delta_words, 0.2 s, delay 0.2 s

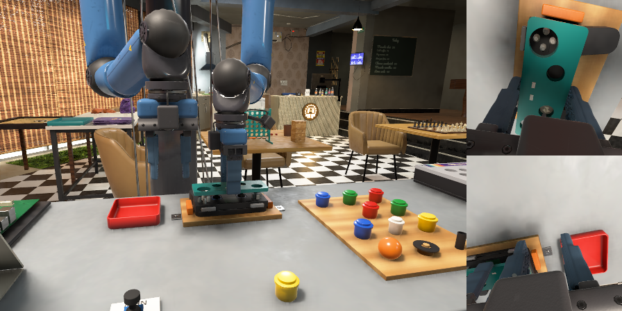R -109 143 508, 0 100 0, -98 0 -20, 42. L -5 204 622, 0 100 -1, -21 1 98, 58. Base. Camera 275, 0 22 97, 100 -1 0

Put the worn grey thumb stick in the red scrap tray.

R right 0 L right 19 up 29 near 6 tipaway 0 close 10 B500500500
